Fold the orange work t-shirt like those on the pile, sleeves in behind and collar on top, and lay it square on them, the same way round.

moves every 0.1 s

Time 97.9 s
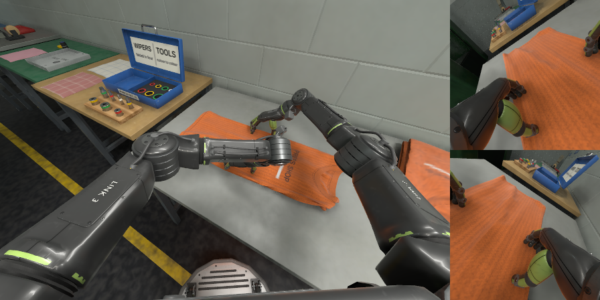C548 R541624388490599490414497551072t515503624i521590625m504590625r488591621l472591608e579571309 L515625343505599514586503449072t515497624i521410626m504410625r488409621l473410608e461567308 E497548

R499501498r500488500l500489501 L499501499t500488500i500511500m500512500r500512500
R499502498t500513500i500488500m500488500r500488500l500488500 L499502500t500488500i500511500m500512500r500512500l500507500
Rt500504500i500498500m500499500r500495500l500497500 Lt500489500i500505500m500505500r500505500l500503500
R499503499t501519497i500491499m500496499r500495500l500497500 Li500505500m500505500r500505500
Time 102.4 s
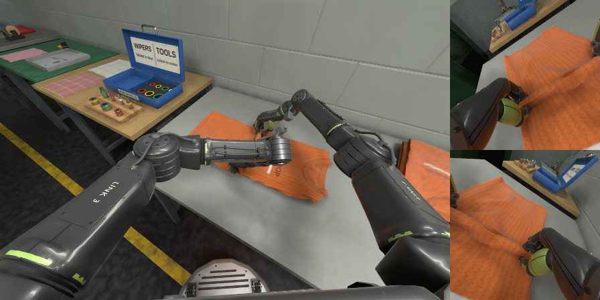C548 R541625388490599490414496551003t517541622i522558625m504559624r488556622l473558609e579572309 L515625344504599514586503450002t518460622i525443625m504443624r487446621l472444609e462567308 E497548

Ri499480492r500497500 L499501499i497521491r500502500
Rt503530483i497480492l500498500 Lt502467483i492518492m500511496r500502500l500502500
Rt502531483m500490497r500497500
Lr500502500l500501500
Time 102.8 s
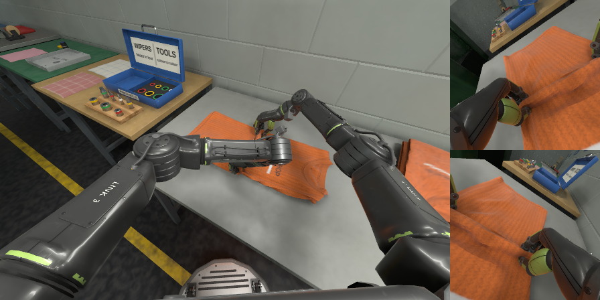C548 R541625388489599490414496551003t517541622i523557625m504559624r488555622l473555609e579572309 L515625344504599514586503450001t515459623i522443625m503444625r487449621l472447609e462567308 E497548

R501502498i496480491l500499500 Lt504467482i497521491l500501500
R501502498t503532483m501490496r500498499l500499500 Li499522490m501511495
Ri499479491
hold
Rm500490496
Rr500498500
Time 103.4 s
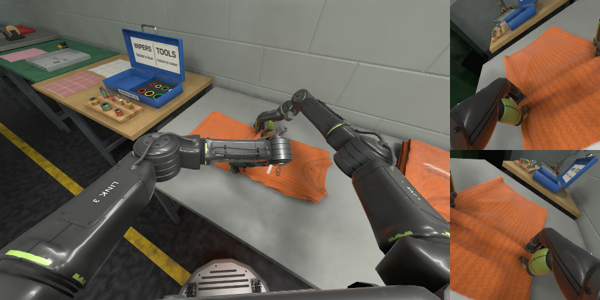C548 R541625388490599490414496551002t515541622i516558625m504558624r487554622l473554609e579572309 L515625344504599514586503449001t514459623i517442625m503444625r487450621l472447609e462567308 E497548

R500498498 L499498498
R501493498 L499493498
R501488498t505532482i503478490l500499500 L499487499
R500483498 L498482499
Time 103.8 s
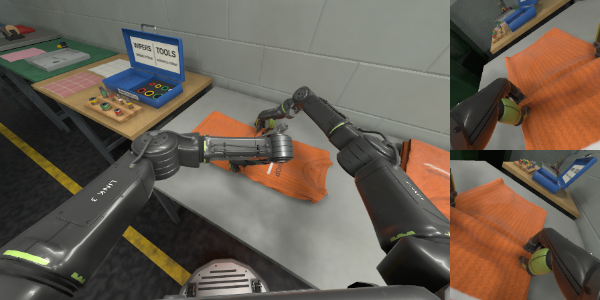C548 R541622387490599489414497551002t517541623i522558626m503558625r487553622l472554609e580571309 L515621343505599513586503449001t514459623i517442625m503444625r487450621l472447609e461566308 E497548

R498477498i501477490 L498478498
R498473498t503533482m501489495 L498475497
R498470498i494479491 L498472498
R499468498i496478490r500499500 L498469499e499479503
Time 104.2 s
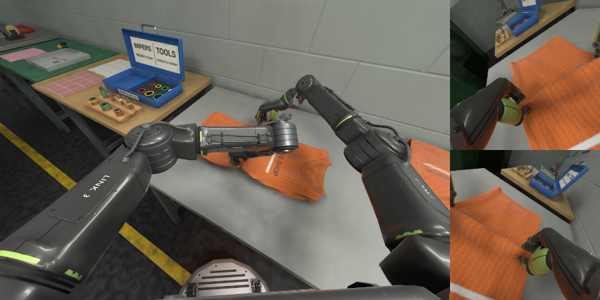C548 R541610387490599490414497551002t516542623i521558626m503558625r487552622l472553609e583567309 L515611343505599513586503449001t514459623i517442625m503444625r487450621l472447609e460561309 E497548

R500467498i497477490r500498500l500499500 L498466498e499471503
R500465498500501500500 L498464498501500500500e500466503
R499466497 L499465498501501501500e501468500
R500467495500502500500i498476489m501488495 L500467497e502469498
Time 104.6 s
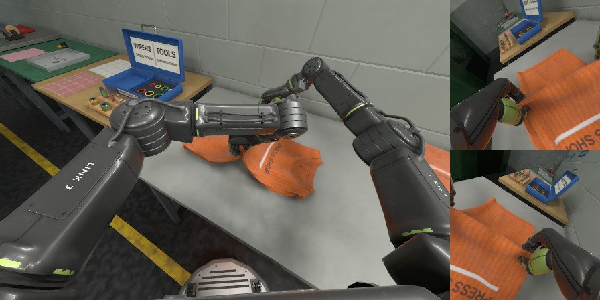C548 R541597387490599490415497552002t516541623i522558626m503558625r487551622l472553609e585561309 L515596342504599514586504449001t514459623i517442625m503444625r487450621l472447609e460548310 E497548

R501470495e506487499 L500470496500501500500e501472498
R501474494500501500500 L499474496500501500500e501478498
R500475495t504533482 L499476497500501500500e501481498
R501482495500501501500 L499482496e501484497
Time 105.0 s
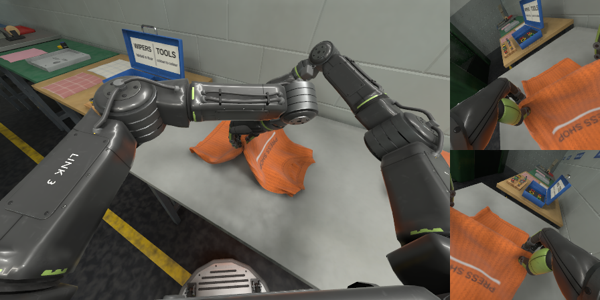C548 R542586385489599490416496554002t517541623i522558626m503558625r487551622l472552609e587556308 L515586341504599514585504448001t514459623i517442625m503444625r487450621l472447609e460538309 E497548

R501486496 L499485497500501500500e501487497
R501486496500501500500 L499487497e501490498
R500490497 L499491497e500492498
Le502497499
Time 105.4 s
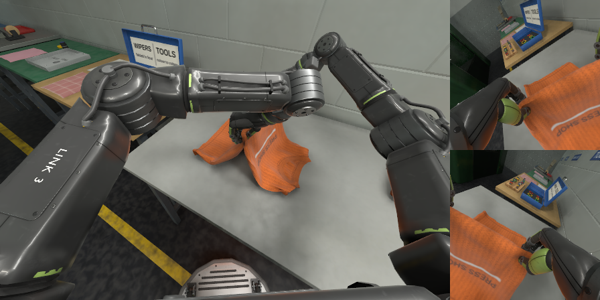C548 R543582384489599491417496555002t517541623i522558626m503558625r487551622l472552609e589553308 L515581340504599514585504447001t514459623i517442625m503444625r487450621l472447609e459532308 E497548

L499499499
R499498499
hold
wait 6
R498498498
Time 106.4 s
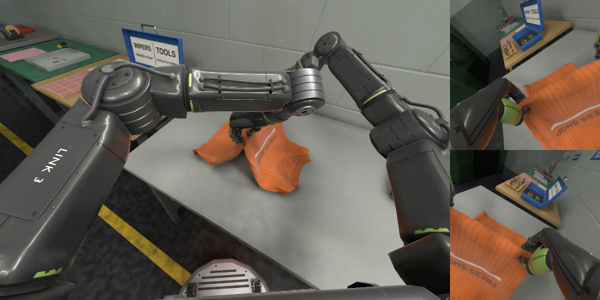C548 R542582384489599490416496555002t517541623i522558626m503558625r487551622l472552609e589553308 L515581340504599514585504447001t514459623i517442625m503444625r487450621l472447609e459532308 E497548

hold
hold
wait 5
R500493498501500500500 L498493498501502501500
R500487497 L497487498501503501500e498487497
